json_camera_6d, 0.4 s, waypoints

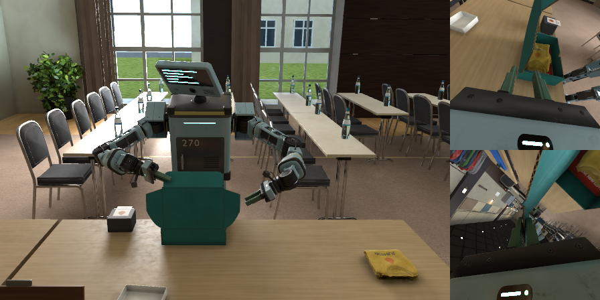R -254 134 1746, 90 35 -25, -2 62 78, 8. L 104 228 1743, -87 47 14, 0 -30 95, 33. Base. Camera 941, 1 -96 -29
{"right": {"position": [-0.254, 0.134, 1.746], "rotation": [-0.425, 0.704, -0.569, -0.023, 0.620, 0.784], "gripper": 0.008}, "left": {"position": [0.104, 0.228, 1.743], "rotation": [-0.494, -0.830, -0.260, -0.004, -0.297, 0.955], "gripper": 0.033}, "base": [0.000, 0.000, 0.000]}

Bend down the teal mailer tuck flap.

{"right": {"position": [-0.252, 0.141, 1.748], "rotation": [-0.421, 0.660, -0.622, -0.018, 0.679, 0.734], "gripper": 0.008}, "left": {"position": [0.104, 0.228, 1.743], "rotation": [-0.493, -0.830, -0.260, -0.004, -0.297, 0.955], "gripper": 0.033}, "base": [0.000, 0.000, 0.000]}
